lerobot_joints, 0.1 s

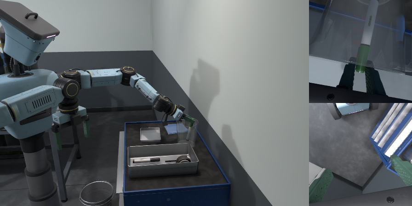R joints 96 13 -82 105 -82 97 -88, 356 11 238, 0 0 -100, 0 100 0, 110. L joints 86 76 -105 91 25 -58 93, 518 634 145, 56 64 -53, -75 66 1, 19. Torso joints 430. Camera 1094 -413 681, -59 73 -35, 78 62 0
{"right_j1.pos": 95.9, "right_j2.pos": 13.3, "right_j3.pos": -82.4, "right_j4.pos": 104.7, "right_j5.pos": -82.1, "right_j6.pos": 97.2, "right_j7.pos": -87.8, "right_grip.pos": 100, "left_j1.pos": 86.0, "left_j2.pos": 76.4, "left_j3.pos": -105.1, "left_j4.pos": 91.0, "left_j5.pos": 25.3, "left_j6.pos": -58.0, "left_j7.pos": 93.2, "left_grip.pos": 18, "t1.pos": 429.9}

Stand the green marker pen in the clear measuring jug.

{"right_j1.pos": 95.9, "right_j2.pos": 13.3, "right_j3.pos": -82.3, "right_j4.pos": 104.7, "right_j5.pos": -82.1, "right_j6.pos": 97.2, "right_j7.pos": -87.8, "right_grip.pos": 100, "left_j1.pos": 84.3, "left_j2.pos": 75.8, "left_j3.pos": -105.4, "left_j4.pos": 90.1, "left_j5.pos": 24.1, "left_j6.pos": -57.0, "left_j7.pos": 95.1, "left_grip.pos": 0, "t1.pos": 429.9}
